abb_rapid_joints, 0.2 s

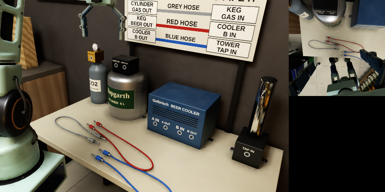R joints -12 14 -22 77 5 90 -9, 496 -40 1197, 0 0 -100, 0 -100 0, 138. Torso joints 330. Base. Camera -319 -430 1358, 88 24 -41, 27 -96 3
MoveAbsJ [-12.2,14.1,-21.9,77.3,5.2,89.6,-9.2], vmax, fine, tool0;
g_MoveTo 138.0;
Set_torso [330.0];
Set_base [0.0,0.0,0.0];

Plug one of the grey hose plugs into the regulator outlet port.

MoveAbsJ [-12.4,13.6,-21.9,77.7,5.0,89.5,-9.0], vmax, fine, tool0;
Set_base [20.6,-2.5,0.0];
